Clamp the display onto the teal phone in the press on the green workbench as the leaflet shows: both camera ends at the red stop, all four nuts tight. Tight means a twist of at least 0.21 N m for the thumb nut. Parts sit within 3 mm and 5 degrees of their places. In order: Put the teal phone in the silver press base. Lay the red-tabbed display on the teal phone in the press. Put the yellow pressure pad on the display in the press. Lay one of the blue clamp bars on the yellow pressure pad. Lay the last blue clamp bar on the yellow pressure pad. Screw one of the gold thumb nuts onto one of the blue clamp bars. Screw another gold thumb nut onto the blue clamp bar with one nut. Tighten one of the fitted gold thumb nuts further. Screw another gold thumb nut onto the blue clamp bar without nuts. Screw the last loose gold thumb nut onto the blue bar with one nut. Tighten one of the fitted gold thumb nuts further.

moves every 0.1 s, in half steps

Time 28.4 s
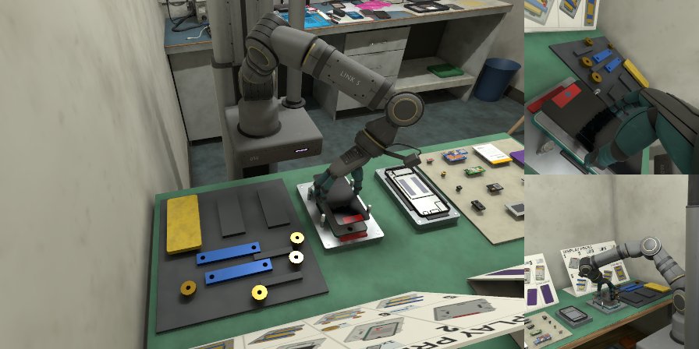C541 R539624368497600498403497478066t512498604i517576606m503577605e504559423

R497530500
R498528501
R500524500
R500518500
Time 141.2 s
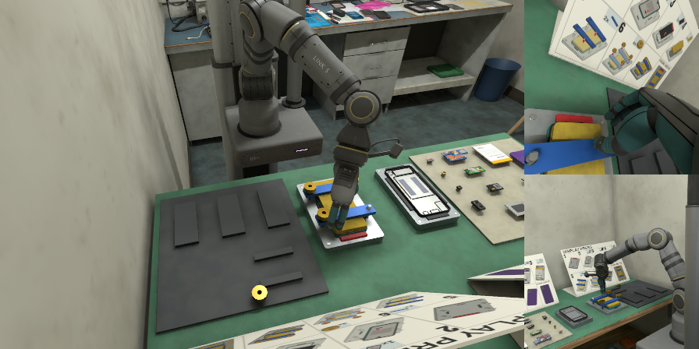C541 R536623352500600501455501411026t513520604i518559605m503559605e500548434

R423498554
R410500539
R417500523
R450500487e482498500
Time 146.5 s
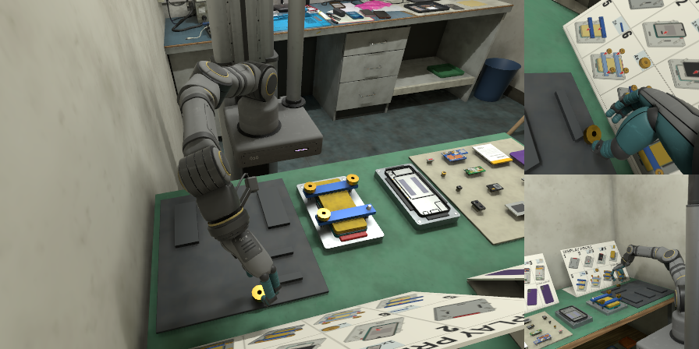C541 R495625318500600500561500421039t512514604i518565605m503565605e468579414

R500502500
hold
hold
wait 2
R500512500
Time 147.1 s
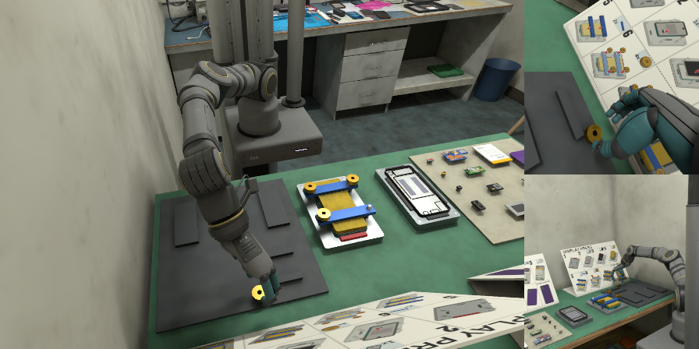C541 R495625318500600500561500421039t512514604i518565605m503565605e468579414

R501522502502500499500
R501530502
R501530502
R500528500
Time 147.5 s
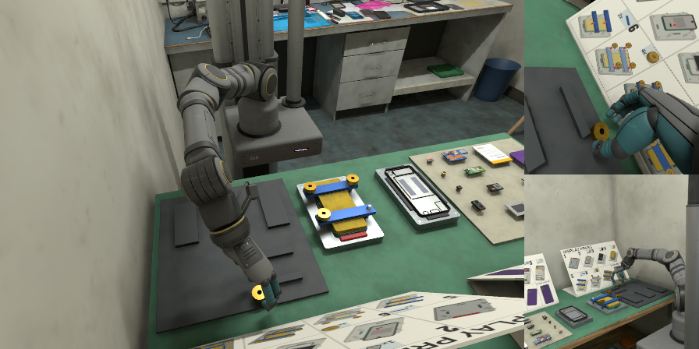C541 R496629318500600500561500421039t512514604i518565605m503565605e467580414

R500526500
R500518500
hold
hold
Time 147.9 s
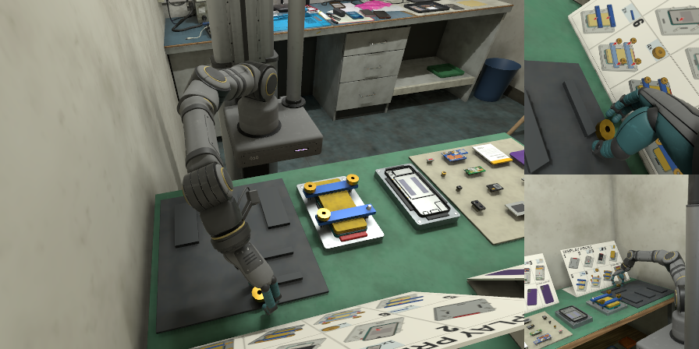C541 R496632318500600500561500421039t512514604i518565605m503565605e467582414

Rt500503500i500498500m500497500
Rt500505500i500496500m500495500
Ri500496500
Rt500504500i500496500m500495500
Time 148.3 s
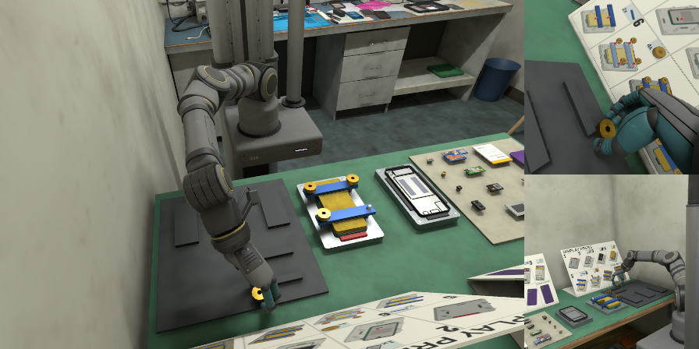C541 R496633318500600500561500421031t512518604i518561605m503561605e467582414

Rt500504500i500496500m500495500
Ri500496500m500495500
Rt500504500i500496500m500495500
Rt500504500i500496500m500495500
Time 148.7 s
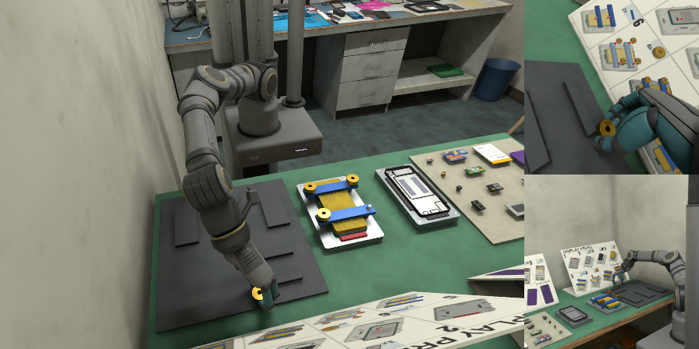C541 R496633318500600500561500421024t512520604i518557605m503556605e467582414

Rt500499500i500496500m501500500
Rt500501500i500500501m500499500
Rt501506499i500498499m500498499
Rt501512497i500495498m500496498
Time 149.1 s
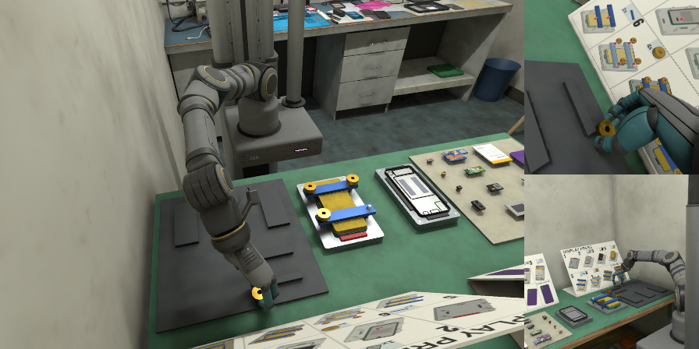C541 R496633318500600500561500421023t512520605i518556606m503555606e467582414

Rt502515496i500492497m500495498
hold
Rt501509498i499495499m500496499
R500496500
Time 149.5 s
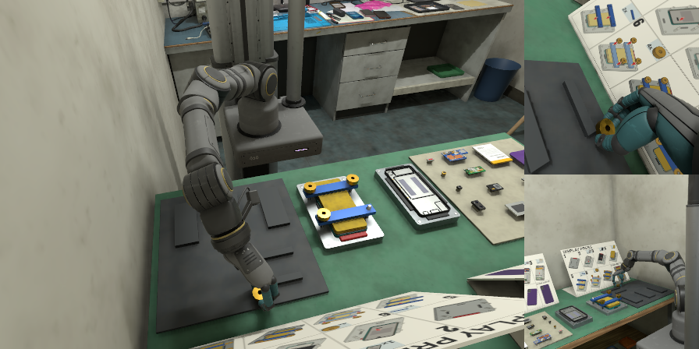C541 R496633318500600500561500421020t513522604i518556605m503555605e467582414

R500478500
R500458500i500494499
R500438500
R501426502
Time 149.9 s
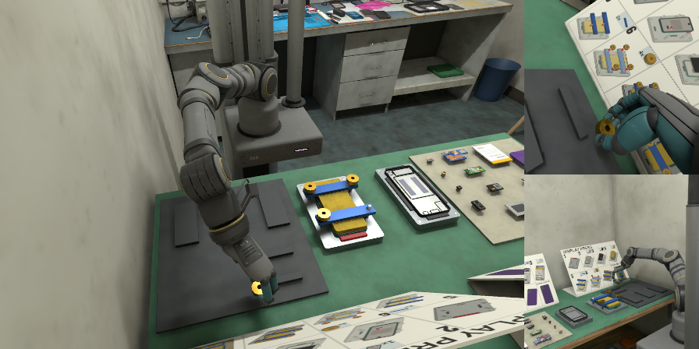C541 R496626318500600500561500421021t513522604i518556605m503555605e468580414

R508422506500502500500
R521426516500506500500e504464515
R549444537500516500500e494440536
R576466556500528500500e495418554
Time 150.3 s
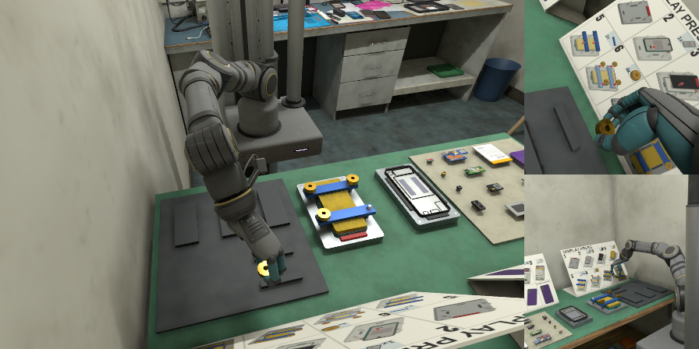C541 R500615321500600500557500418020t513522604i518556605m503555605e469574417

R600484572500536500500e512400563
R611496582500542500500t500511498i500493498m501495499e537398566
R615500586502542499500t500512497i499492497m501495498e560402565
R614502589502544499500i499491497e577412563
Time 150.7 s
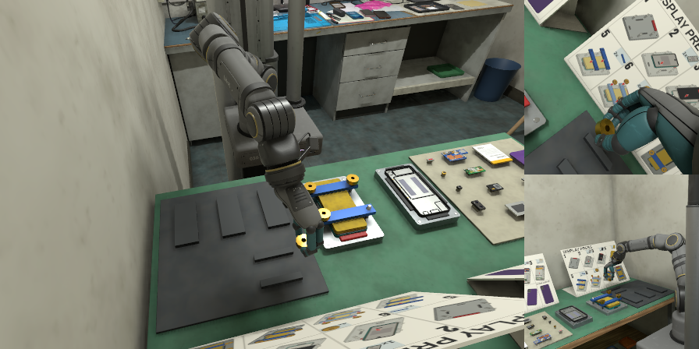C541 R518614333500600500537500407020t513522604i518555605m504554605e473558427

R614500589502544499500t500513497e589424559
R616500588500544500500t500513496i500492498e590438555
R616498585500544500500
R616498585500544500500
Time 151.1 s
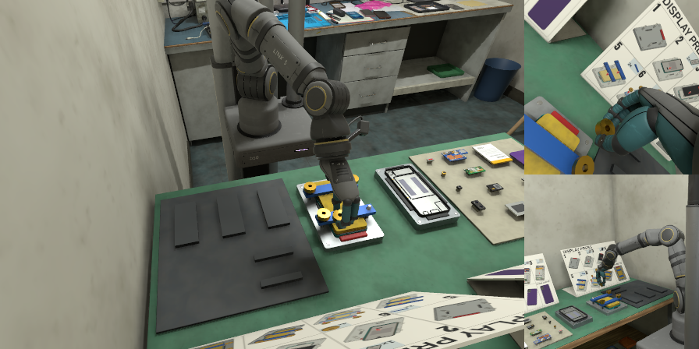C541 R537615348499600501514501401020t512522604i518555605m504555605e487547435

R612500583500544500500
R605506579499540498500
R580518561499530498500
R553530539499520498500
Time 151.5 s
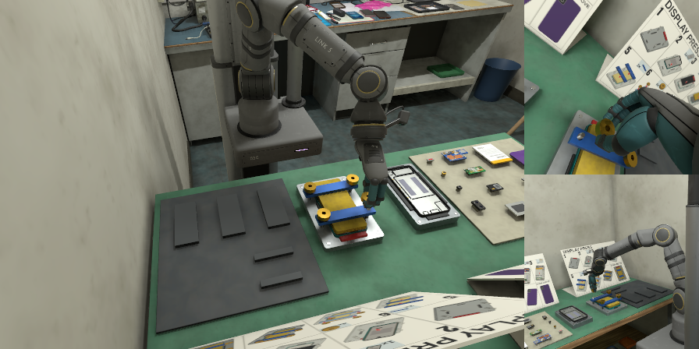C541 R552616359500600500494500400020t512522604i518555605m504555605e498545439

R525532518
R511526507t502509498i499495499m500496499
hold
hold
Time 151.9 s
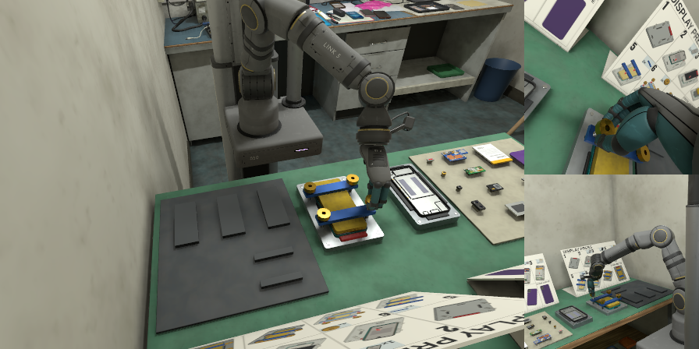C541 R554620361500600500491500400020t513522604i518556605m504555605e500546438

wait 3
R497500500
hold
R497504500
R497506500
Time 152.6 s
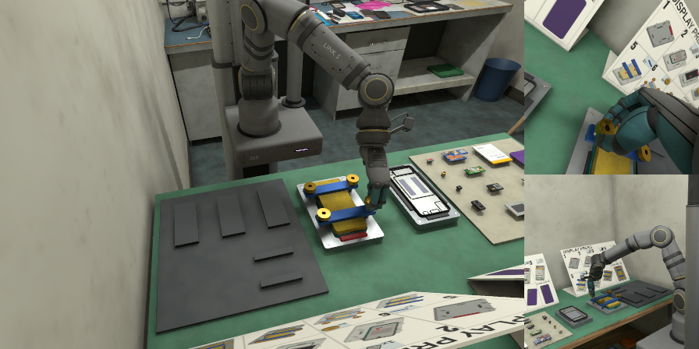C541 R554620361500600500491500400020t513522604i518556605m504555605e500546438

R497510500
R497510500t500508498i500494498
R500510500
R500510500
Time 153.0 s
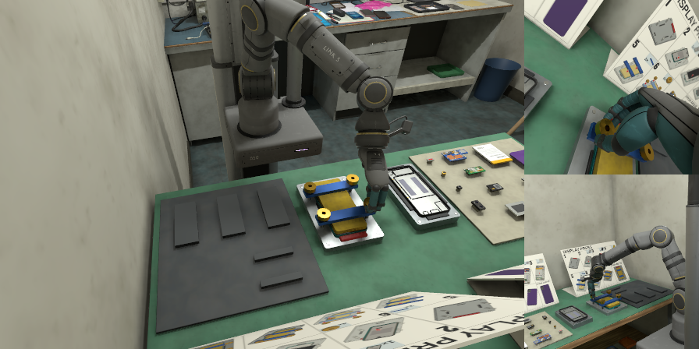C541 R554622361500600500491500400020t513522604i518556605m504554605e501546437

hold
R500498500t500511497i500493498
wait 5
Rt501510498
R493498501t500504499i500497499m500498499
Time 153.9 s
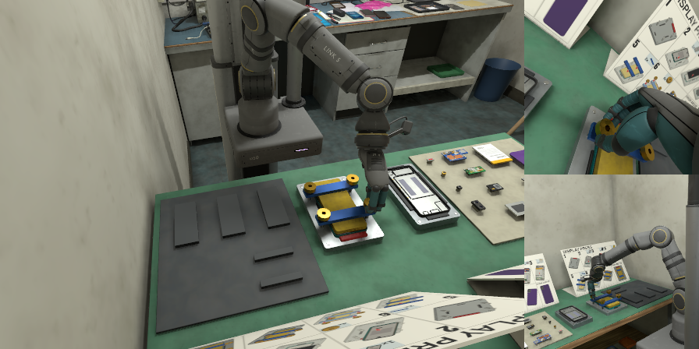C541 R554622361500600500491500400020t512522604i518556605m504554605e501546437

R461498504t500499500i500501500m500501500
R434498503t500499500
R449498486t500498500i500501500m500503500
R494500465i500501500m500504500
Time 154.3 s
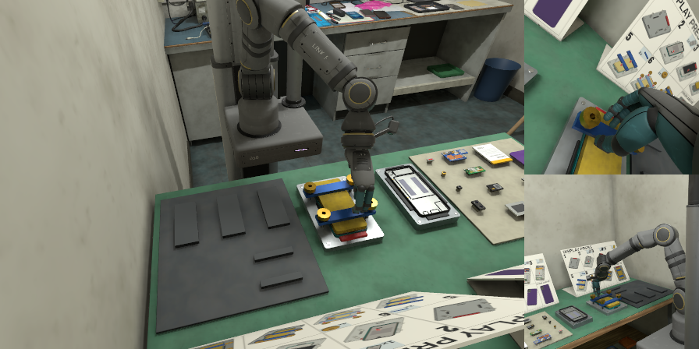C541 R547622360500600500491500400023t513521604i518557605m504556605e498544441

R550500460m500504500
R586500472i499501500
R595500501i499501500
R589500525t511505501
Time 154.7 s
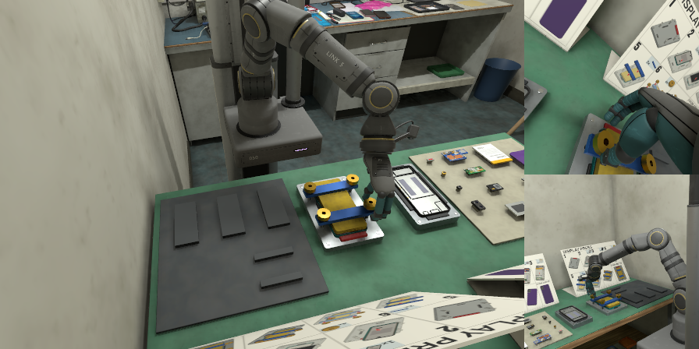C541 R558622357500600500491500400036t502510604i518559605m503559605e502549433

R549500537t517513501
R491502539t508507500
R439498533t502502500
R409498522t499499500
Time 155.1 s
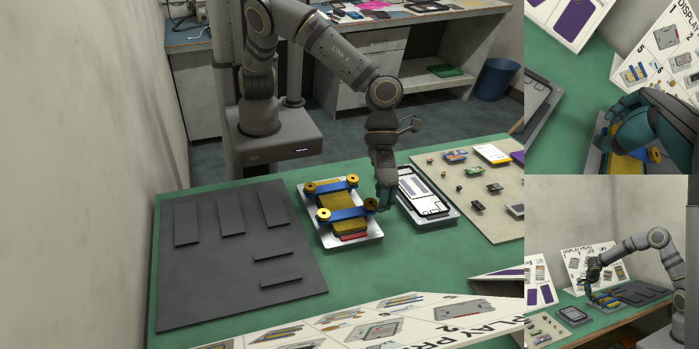C541 R558622363500600499491500400028t514520604i518559605m504563606e503547437

R405500505
R416500490m499494498
R459500470m500497499e481504487
R507500452m500499500
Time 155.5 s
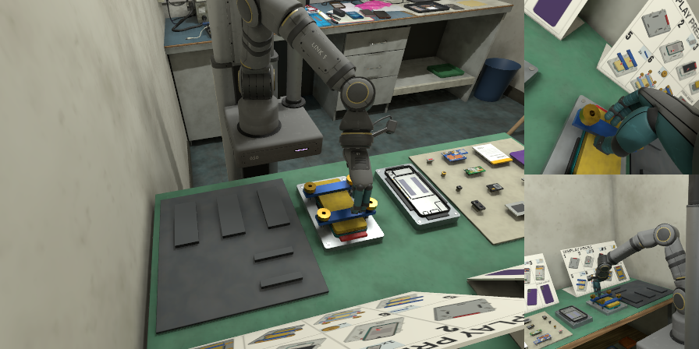C541 R547622361500600500491500400027t513520604i518559605m503559605e499543442

R555500454
R588500471
R595500501500500500500
R590500526t511504501
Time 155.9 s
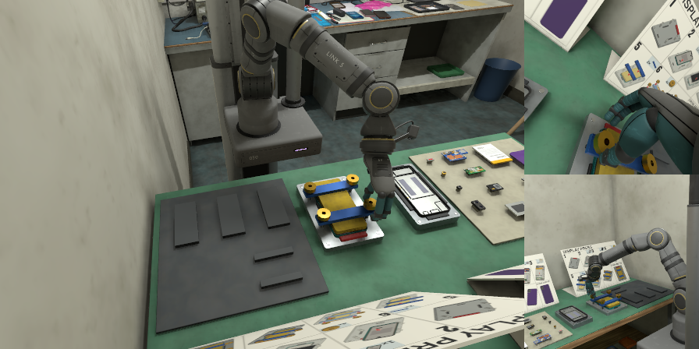C541 R558622357500600500491500400036t503510604i518559605m503559605e502549433

R549498537t516513501
R491500539t507507500
R439498533t502502500
R407500521t500499500
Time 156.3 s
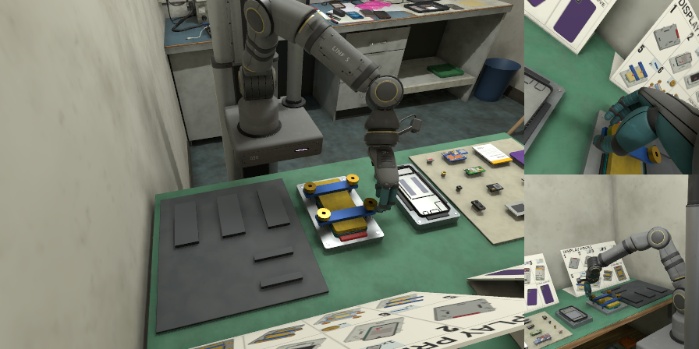C541 R558622363500600500491500400028t514520604i518559605m504563606e503547436

R402500504t499499500
R414500491
R457500471
R507500452
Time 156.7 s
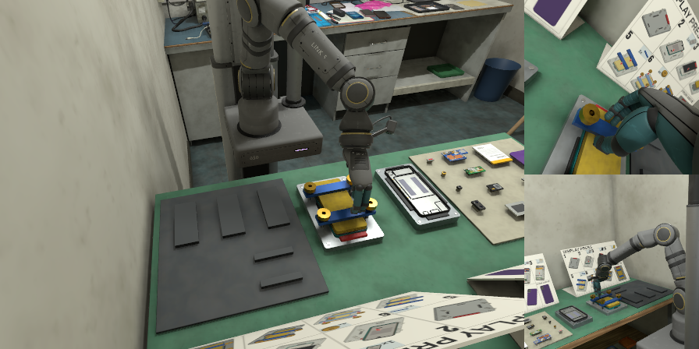C541 R547622361500600500491500400027t513520604i518559605m504559605e499543442

R555500454
R589500469e532542439
R595500501
R590500526t511504501
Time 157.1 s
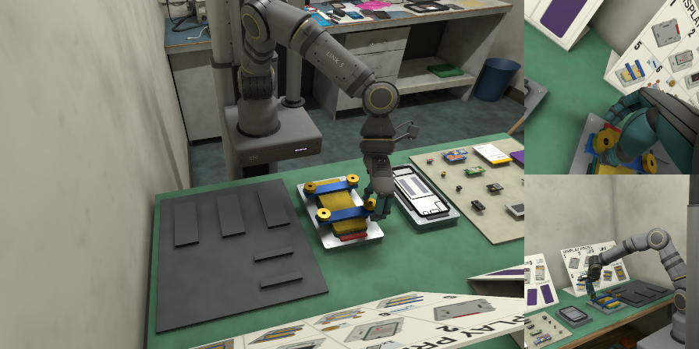C541 R558622357500600501491501400037t503510604i518559605m504559605e502549433

R549498537t516512501
R492502541t507507500
R439498533t501502500
R409498522
